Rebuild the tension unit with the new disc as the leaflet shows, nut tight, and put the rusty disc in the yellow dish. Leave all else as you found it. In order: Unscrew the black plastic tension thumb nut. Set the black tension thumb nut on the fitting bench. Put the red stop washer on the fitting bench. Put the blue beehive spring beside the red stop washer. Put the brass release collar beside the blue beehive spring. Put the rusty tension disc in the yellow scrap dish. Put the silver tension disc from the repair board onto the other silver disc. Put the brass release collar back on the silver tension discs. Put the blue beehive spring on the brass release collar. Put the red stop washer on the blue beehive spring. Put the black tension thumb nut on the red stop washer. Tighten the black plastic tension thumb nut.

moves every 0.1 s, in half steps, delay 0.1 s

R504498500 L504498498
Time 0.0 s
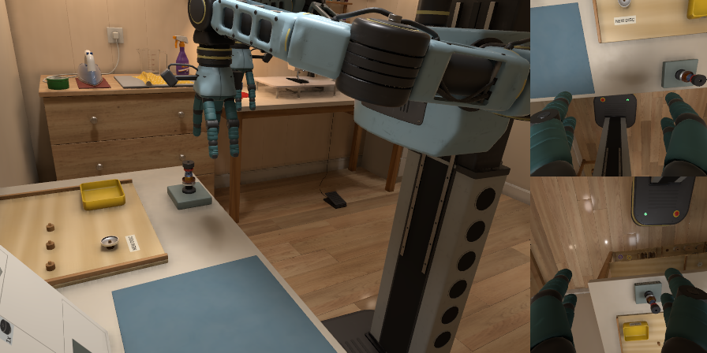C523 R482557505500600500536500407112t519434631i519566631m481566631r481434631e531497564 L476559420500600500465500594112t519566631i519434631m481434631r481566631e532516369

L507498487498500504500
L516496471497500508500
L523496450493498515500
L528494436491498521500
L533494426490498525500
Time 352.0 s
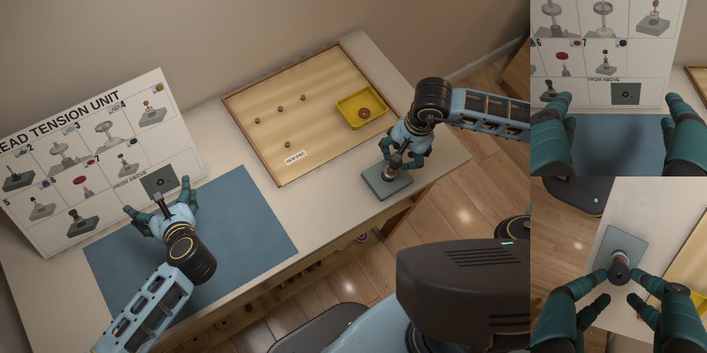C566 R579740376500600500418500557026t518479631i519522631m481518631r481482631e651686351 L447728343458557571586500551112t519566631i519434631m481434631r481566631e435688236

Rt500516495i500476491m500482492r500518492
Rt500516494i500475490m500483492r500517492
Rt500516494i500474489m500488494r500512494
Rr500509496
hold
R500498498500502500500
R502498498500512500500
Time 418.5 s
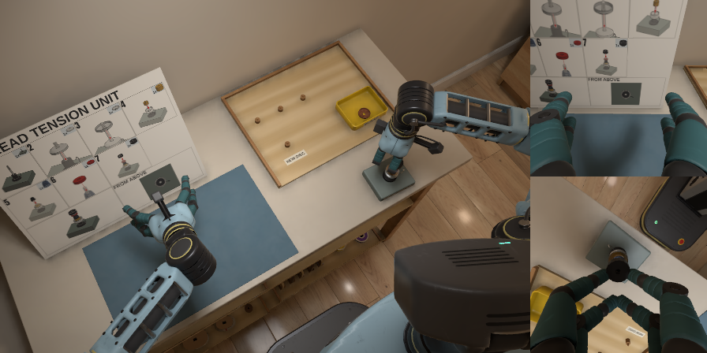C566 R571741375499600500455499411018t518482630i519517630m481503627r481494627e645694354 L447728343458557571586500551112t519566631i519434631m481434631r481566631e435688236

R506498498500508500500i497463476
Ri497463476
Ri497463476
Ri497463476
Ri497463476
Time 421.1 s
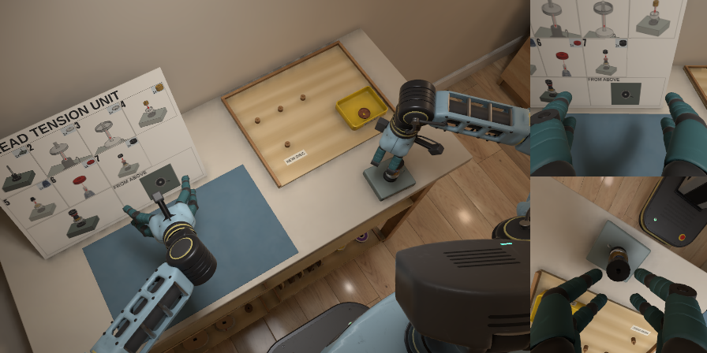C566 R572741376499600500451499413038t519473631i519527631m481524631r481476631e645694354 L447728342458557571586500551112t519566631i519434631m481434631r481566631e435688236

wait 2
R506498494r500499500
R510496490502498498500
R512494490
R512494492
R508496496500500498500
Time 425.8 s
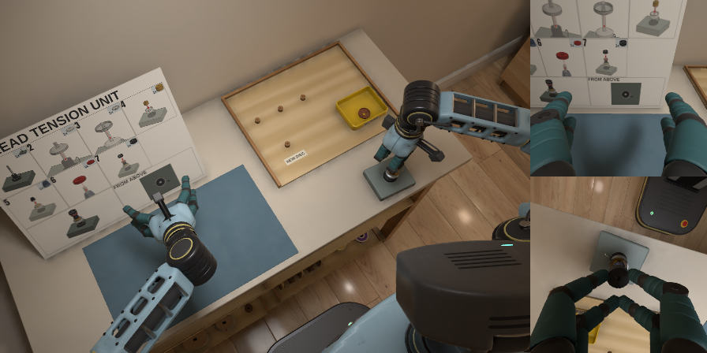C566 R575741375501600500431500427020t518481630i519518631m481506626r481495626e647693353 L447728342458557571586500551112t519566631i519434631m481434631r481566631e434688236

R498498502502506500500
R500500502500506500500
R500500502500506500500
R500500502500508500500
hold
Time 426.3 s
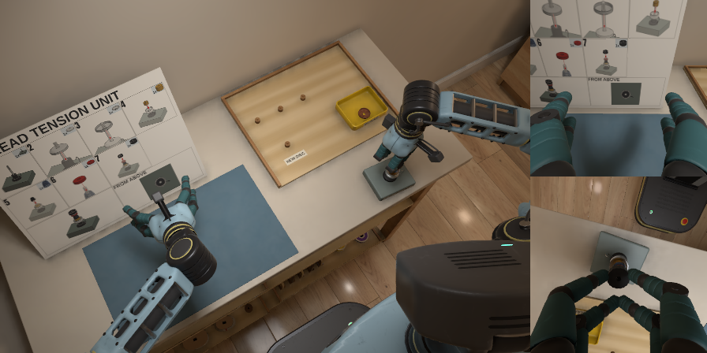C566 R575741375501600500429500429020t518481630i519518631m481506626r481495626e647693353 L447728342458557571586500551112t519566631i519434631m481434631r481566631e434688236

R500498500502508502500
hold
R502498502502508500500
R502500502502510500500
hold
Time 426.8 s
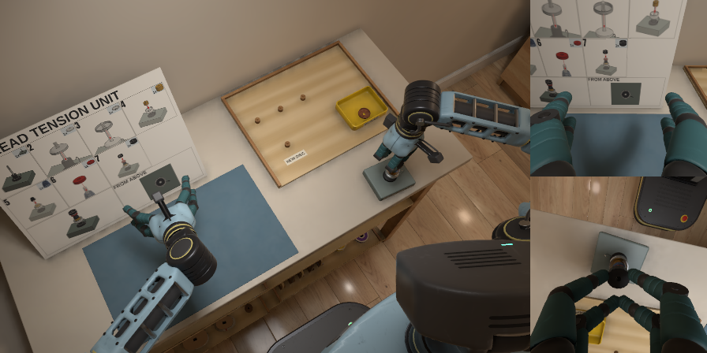C566 R575741375501600500427500432020t518481630i519518631m481506626r481495626e647693353 L447728342458557571586500551112t519566631i519434631m481434631r481566631e434688236

hold
R500500502500504500500
R500500500500500500500t501520493i499468483
Ri499468483
Ri499468483
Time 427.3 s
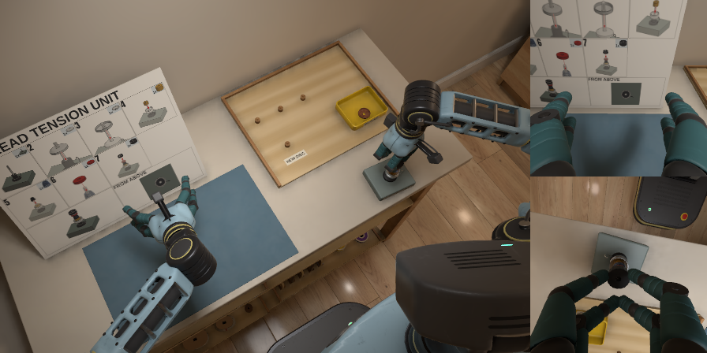C566 R575741375501600500425500434020t518481630i519518631m481506626r481495626e647693353 L447728342458557571586500551112t519566631i519434631m481434631r481566631e434688236

Rt501520492i498468483
Ri498468483
Rt501517493i499472486m500486492r500514492
Rt500507498i499488496m500494497r500506497
Rt500499500i500501500m500501500r500499500
Rt500497500i500503500m500503500r500497500
Rt500496500i500504500m500504500r500496500
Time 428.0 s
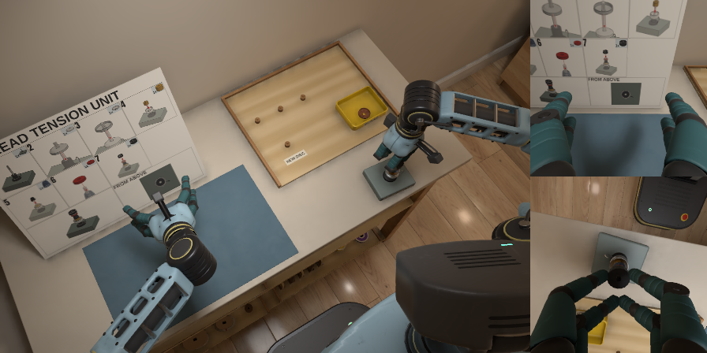C566 R575741375501600500426501433024t517480631i519520631m481507626r481493627e647693353 L447728342458557571586500551112t519566631i519434631m481434631r481566631e435688236

Rt501487500i500512500m500517503r500482503
Rt501490501i500512500m500519504r500480504
R502498496t501494500i500507500m500517503r500483503
Rm500510502r500490502
Rm500506501r500494501
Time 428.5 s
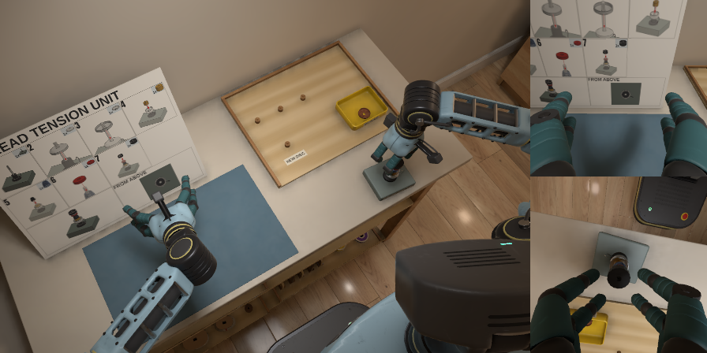C566 R575741376501600500425501434046t519469631i519531631m481526630r481474630e647693353 L447728342458557571586500551112t519566631i519434631m481434631r481566631e434688236

hold
hold
R502484498t500497500i500503500m500505500r500495500
R502470498t500485500i500515500m500517500r500484500
R502454498t500476500i500524500m500525500r500476500
R502446498
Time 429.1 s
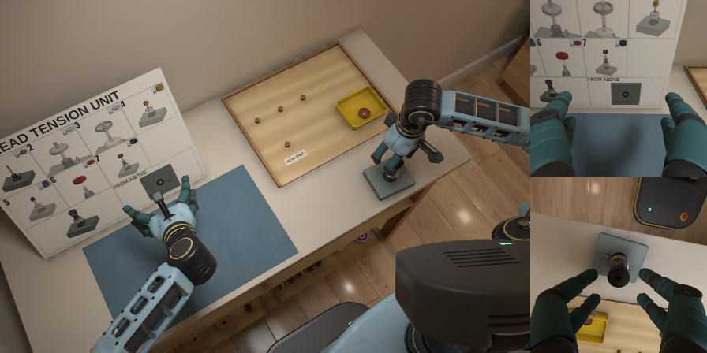C566 R575739375501600500425501434055t519464631i519535631m481535631r481465631e647692353 L447728342458557571586500551112t519566631i519434631m481434631r481566631e434688236

R510442496500496500500
R520440496500492500500t500497500
R540440494500480500500
R556440494500472500500
R566444494500464500500r500499500
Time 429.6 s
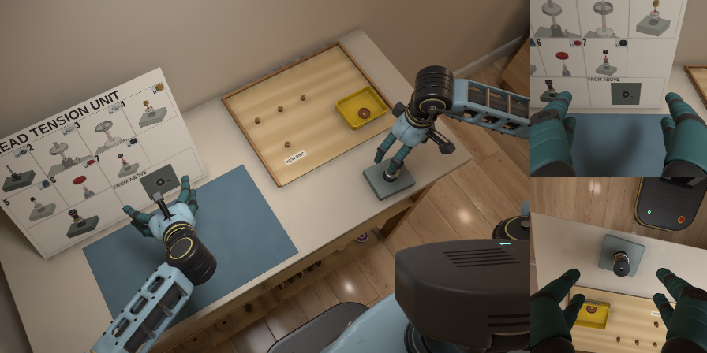C566 R577729375500600501428501431094t519444631i519555631m481555631r481446631e649689352 L447728342458557571586500551112t519566631i519434631m481434631r481566631e434688236

R572450494500460500500
R574456494498458500500
R576460496498458500500
R576464496498460500500
R576470496500462500500
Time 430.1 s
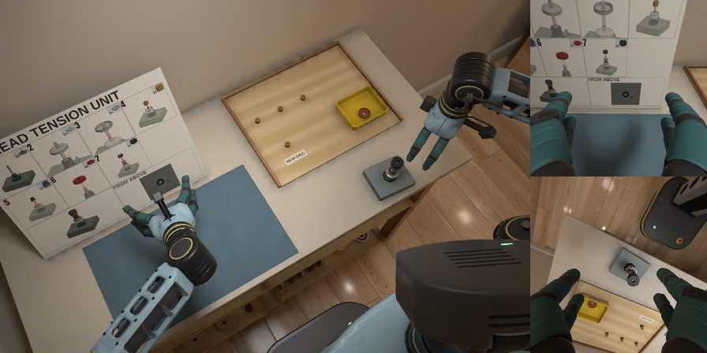C566 R591719375500600500448500415095t519445631i519555631m481556631r481445631e659677342 L447728342458557571586500551112t519566631i519434631m481434631r481566631e435688236

R574476496500466498500
R570480496500468498500
R562484498500472500500
R554488498500476500500
R538492498
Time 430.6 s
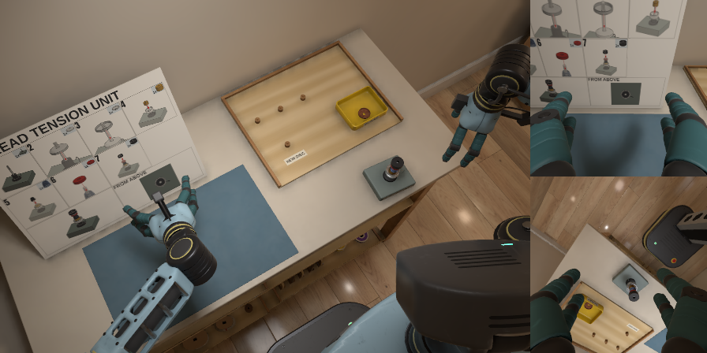C566 R604714374500600500469500405095t519445631i519555631m481556631r481445631e666666329 L447728342458557571586500551112t519566631i519434631m481434631r481566631e434688236

hold
hold
hold
hold
hold
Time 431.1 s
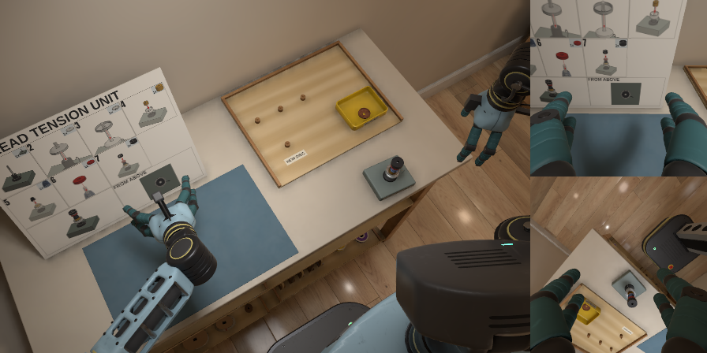C566 R609713374499600500476500403095t519445631i519555631m481556631r481445631e667664324 L447728342458557571586500551112t519566631i519434631m481434631r481566631e434688236

hold
hold
hold
hold
hold
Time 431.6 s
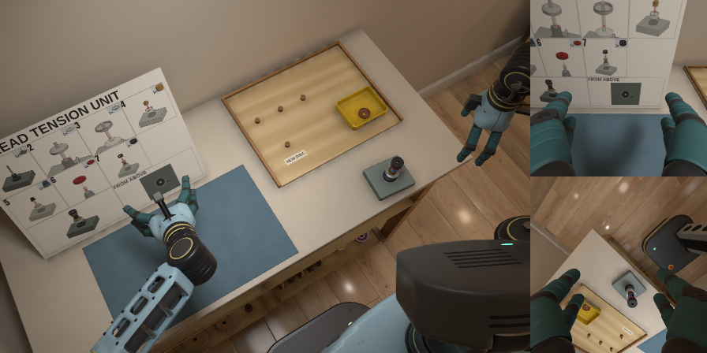C566 R609713374500600500475500403095t519445631i519555631m481556631r481445631e667664324 L447728342458557571586500551112t519566631i519434631m481434631r481566631e434688236

hold
hold
hold
hold
hold
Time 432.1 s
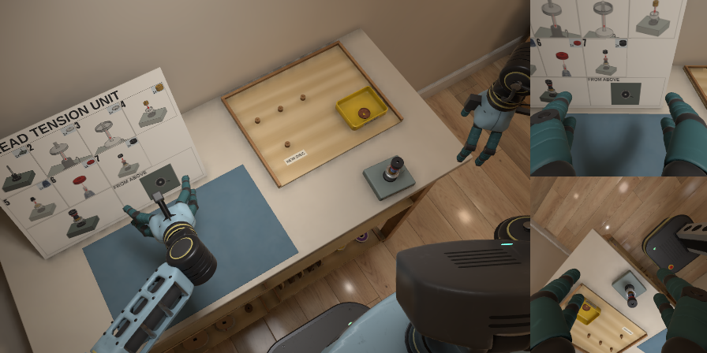C566 R609713374500600500475500403095t519445631i519555631m481556631r481445631e667664324 L447728342458557571586500551112t519566631i519434631m481434631r481566631e434688236

done
